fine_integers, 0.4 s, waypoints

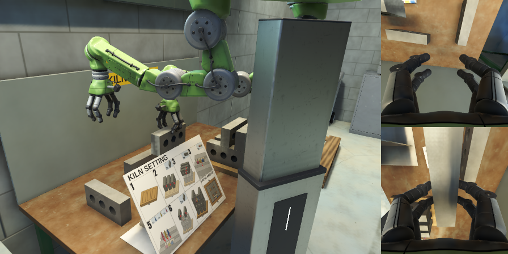R 406 209 241, 0 0 -100, 83 56 0, 43, tips 19 -28 146, 18 31 146, -18 31 146, -18 -28 146. L 356 501 353, 0 0 -100, -60 80 0, 57, tips 19 36 146, 18 -37 147, -18 -36 147, -18 36 147. Base. Camera -663 587 681, 85 -39 -35, -40 -91 3
40607,20917,24077,-14774,-27713,-26,4292,1883,-2808,14571,1842,3083,14612,-1842,3089,14588,-1842,-2805,14555,35639,50121,35343,9907,-29802,-13,5704,1851,3646,14619,1842,-3658,14685,-1842,-3632,14666,-1842,3631,14702,0,0,0

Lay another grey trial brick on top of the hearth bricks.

43380,6065,25288,-15177,-27498,-6,2796,1868,605,13090,1842,-1721,12117,-1842,-1793,12117,-1842,1825,12080,35571,50055,35421,9913,-29815,-41,5691,1851,3644,14623,1842,-3650,14692,-1842,-3624,14673,-1842,3533,14642,-2,6,0
